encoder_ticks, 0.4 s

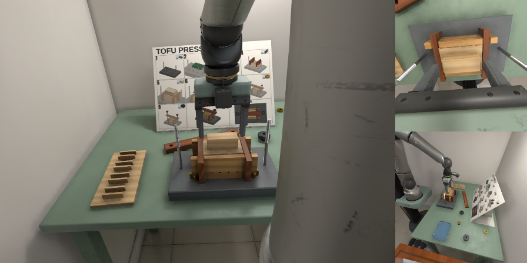R joints 8 3 14 120 -1 57 7, 420 36 896, 0 0 -100, -1 -100 0, 83. Torso joints 356. Base. Camera -23 82 1156, 87 2 -50, -1 -100 -6
2142,2085,2209,3410,2037,2697,2128,83,356,0,0,2048

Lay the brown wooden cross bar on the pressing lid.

2145,2100,2210,3354,2033,2738,2035,56,356,0,0,2048
